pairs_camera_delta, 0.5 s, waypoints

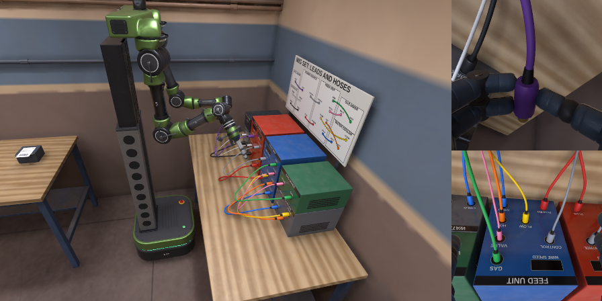R 71 -9 1275, 30 70 65, -38 -54 75, 126, tips 0 -75 145, 12 74 147, -12 74 147. L 2 -194 1856, 18 75 63, -67 -37 64, 15, tips 0 16 128, 12 -17 130, -12 -17 130. Base. Camera 1061, 4 -83 -56

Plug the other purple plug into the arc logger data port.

R: position x=+0 y=+0 z=+0 thumb thumb_x=+0 thumb_y=+0 thumb_z=+0 index index_x=+0 index_y=+0 index_z=+0 middle middle_x=+0 middle_y=-1 middle_z=+0 | L: position x=+53 y=-3 z=-40 rotation rx=+0.1 ry=+12.4 rz=+14.1 grip=-15 thumb thumb_x=+0 thumb_y=-3 thumb_z=-1 index index_x=+0 index_y=+4 index_z=-2 middle middle_x=+0 middle_y=+3 middle_z=-1 | base forward=+0 left=+0 turn_left=+0.0
